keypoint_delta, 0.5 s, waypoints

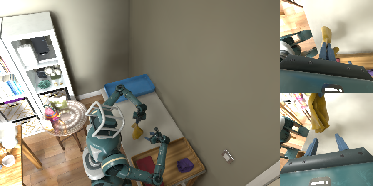R 143 1506 881, -56 64 53, 68 0 73, 57. L 39 1455 991, -17 98 0, 98 17 -3, 3. Base. Camera 2451, 3 73 68, 100 -4 0

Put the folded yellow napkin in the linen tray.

R518520519462459461437460492 L500500496495499504505500510 B500500500
